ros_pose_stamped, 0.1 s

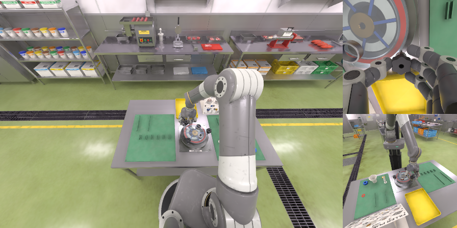R 533 286 118, 0 0 -100, -23 97 0, 32, tips 0 -26 175, 30 21 177, 0 29 178, -30 22 177. Base. Camera 8 188 910, 55 25 -80, 41 -91 0
pose: {position: {x: 0.5327, y: 0.2863, z: 0.1183}, orientation: {x: 0.115, y: -0.993, z: -0.001, w: 0.001}}
gripper: {position: 0.0317}
thumb: {thumb_x: 0.0000, thumb_y: -0.0257, thumb_z: 0.1751}
index: {index_x: 0.0303, index_y: 0.0215, index_z: 0.1769}
middle: {middle_x: 0.0000, middle_y: 0.0293, middle_z: 0.1782}
ring: {ring_x: -0.0303, ring_y: 0.0223, ring_z: 0.1766}
base: {forward: 0.0000, left: 0.0000, turn_left: 0.000}

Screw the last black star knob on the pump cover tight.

pose: {position: {x: 0.5314, y: 0.2872, z: 0.1181}, orientation: {x: -0.080, y: -0.997, z: -0.001, w: 0.001}}
gripper: {position: 0.0166}
thumb: {thumb_x: 0.0000, thumb_y: -0.0189, thumb_z: 0.1729}
index: {index_x: 0.0303, index_y: 0.0216, index_z: 0.1770}
middle: {middle_x: 0.0000, middle_y: 0.0199, middle_z: 0.1762}
ring: {ring_x: -0.0303, ring_y: 0.0225, ring_z: 0.1767}
